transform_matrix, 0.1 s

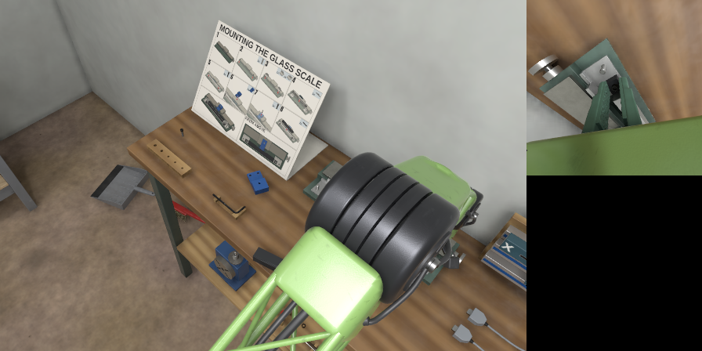R 1021 -51 913, 0 0 -100, -95 32 0, 17. Base. Camera 406 -103 1851, 46 42 -78, 67 -74 0
matrix: -0.324 -0.946 0.000 1.021 -0.946 0.324 -0.004 -0.051 0.004 -0.001 -1.000 0.913; gripper: 0.017
base: 0.000 0.000 0.000

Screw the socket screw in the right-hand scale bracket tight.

matrix: 0.010 -1.000 0.001 1.023 -1.000 -0.010 -0.004 -0.051 0.004 -0.001 -1.000 0.913
